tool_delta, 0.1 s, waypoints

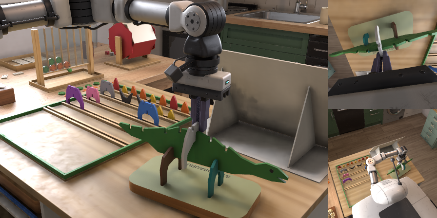R 77 327 727, 0 100 0, -85 0 53, 5. Base. Camera 487, 0 37 93, 100 0 0

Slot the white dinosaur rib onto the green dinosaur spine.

R500500503500500499495 B500500500
